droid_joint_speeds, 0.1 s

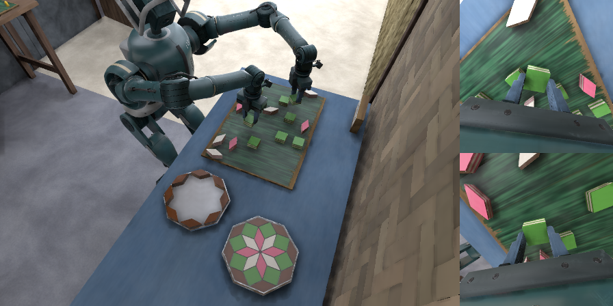R joints 116 8 -112 87 -63 75 -15, 447 16 77, 0 0 -100, 100 -7 0, 41. L joints 107 37 -107 76 -75 87 85, 553 235 78, 0 0 -100, 74 -67 0, 41. Torso joints 254. Base. Camera 798 -703 902, -32 51 -80, 85 53 0

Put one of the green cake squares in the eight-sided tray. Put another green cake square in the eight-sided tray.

[0.19, 0.22, -0.35, 0.02, 0.17, -0.13, 0.55, 0.68, 0.06, -0.12, 0.08, 0.63, 0.03, -0.06, 0.33, 0.68, 0.002, 0.000, 0.000, 0.00]
